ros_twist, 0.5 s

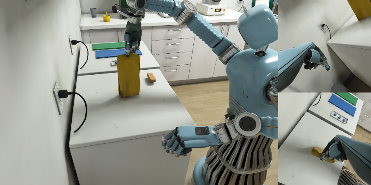R 638 -222 236, 21 68 -71, -3 -72 -70, 0, tips 17 75 127, 19 91 126, 7 70 68, -10 65 57, -22 63 50. L 549 241 64, 16 -5 -99, -92 34 -17, 8, tips 17 -66 127, 16 -112 128, 6 -70 81, -9 -63 72, -20 -61 63. Camera 766 667 600, -17 -82 -54, -98 20 0

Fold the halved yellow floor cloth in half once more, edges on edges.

right_twist: {linear: {x: 0.005, y: 0.089, z: 0.027}, angular: {x: 0.00, y: 0.00, z: 0.00}}
right_gripper: {position: 0.000}
right_thumb: {thumb_x: 0.000, thumb_y: 0.000, thumb_z: 0.000}
right_index: {index_x: 0.000, index_y: 0.000, index_z: 0.000}
right_middle: {middle_x: 0.000, middle_y: 0.000, middle_z: 0.000}
right_ring: {ring_x: 0.000, ring_y: 0.000, ring_z: 0.000}
right_little: {little_x: 0.000, little_y: 0.000, little_z: 0.000}
left_twist: {linear: {x: 0.000, y: 0.000, z: 0.000}, angular: {x: 0.00, y: 0.00, z: 0.00}}
left_gripper: {position: 0.007}
left_thumb: {thumb_x: 0.000, thumb_y: 0.000, thumb_z: 0.000}
left_index: {index_x: 0.000, index_y: 0.000, index_z: 0.000}
left_middle: {middle_x: 0.000, middle_y: 0.000, middle_z: 0.000}
left_ring: {ring_x: 0.000, ring_y: 0.000, ring_z: 0.000}
left_little: {little_x: 0.000, little_y: 0.000, little_z: 0.000}
